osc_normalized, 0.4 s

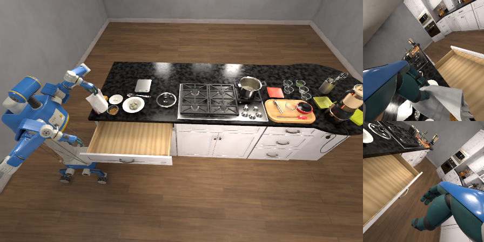R 483 -319 1177, 0 0 -100, 100 -1 0, 50, tips 15 14 124, 21 79 125, 4 79 125. L 501 141 1257, 18 0 -98, -98 0 -18, 5, tips 7 -33 125, 21 -50 125, 4 -55 126. Base. Camera 1296 -979 2349, -2 61 -79, 100 3 -1

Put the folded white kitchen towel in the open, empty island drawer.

[-0.002, -0.007, -0.003, 0.000, 0.000, 0.000, -0.05, 0.000, 0.000, 0.000, 0.000, 0.000, 0.000, 0.000, 0.000, 0.000, 0.000, -0.006, 0.001, 0.000, 0.000, 0.000, 1.00, 0.000, 0.000, 0.000, 0.000, 0.000, 0.000, 0.000, 0.000, 0.000, -0.094, -0.672, -0.016]
